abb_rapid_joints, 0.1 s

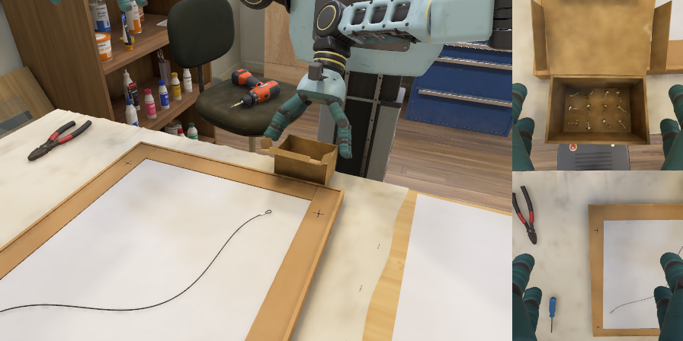R joints -13 143 18 85 -38 92 102, 450 -350 318, 0 0 -100, 0 100 0, 112, tips 19 -66 131, 19 66 131, -19 66 131, -19 -66 131. L joints 99 5 -103 130 -120 94 33, 334 -35 70, 57 -3 -82, -5 -100 0, 112, tips 19 72 128, 19 -71 128, -19 -71 128, -19 71 128. Torso joints 705. Camera 939 115 437, -76 -32 -57, -39 92 0
T_ROB_R: MoveAbsJ [-12.9,143.4,18.3,85.1,-38.4,92.1,101.6], vmax, fine, tool0;
T_ROB_R: g_MoveTo 111.7;
T_ROB_R: Set_thumb [18.6,-65.8,131.2];
T_ROB_R: Set_index [18.6,65.7,131.2];
T_ROB_R: Set_middle [-18.6,65.7,131.2];
T_ROB_R: Set_ring [-18.6,-65.7,131.2];
T_ROB_L: MoveAbsJ [99.1,5.2,-102.9,129.7,-120.4,94.1,33.5], vmax, fine, tool0;
T_ROB_L: g_MoveTo 111.7;
T_ROB_L: Set_thumb [18.6,71.7,127.8];
T_ROB_L: Set_index [18.6,-71.4,128.0];
T_ROB_L: Set_middle [-18.6,-71.4,128.0];
T_ROB_L: Set_ring [-18.6,71.3,128.0];
Set_torso [704.7];

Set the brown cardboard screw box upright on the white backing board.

T_ROB_R: MoveAbsJ [-12.8,143.4,18.3,85.1,-38.4,92.1,101.6], vmax, fine, tool0;
T_ROB_L: MoveAbsJ [97.3,4.5,-106.6,128.9,-124.0,92.4,34.8], vmax, fine, tool0;
T_ROB_L: g_MoveTo 105.0;
T_ROB_L: Set_thumb [18.6,60.9,131.1];
T_ROB_L: Set_index [18.6,-60.2,131.5];
T_ROB_L: Set_middle [-18.6,-60.2,131.5];
T_ROB_L: Set_ring [-18.6,60.2,131.5];
